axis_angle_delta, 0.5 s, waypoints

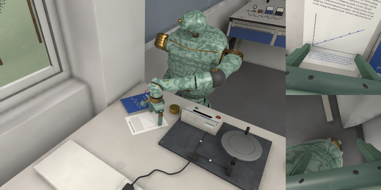R 166 -221 502, 32 0 -95, 0 -100 0, 110. L 578 6 817, -1 0 -100, -55 -84 0, 110. Camera 1348 473 1625, -66 -47 -59, -58 81 0

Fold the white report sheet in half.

right position: 0.0 0.0 0.0
left position: -0.1 0.0 -1.2; rotation: -0.35 -0.91 0.25 0.4; gripper: 10.0
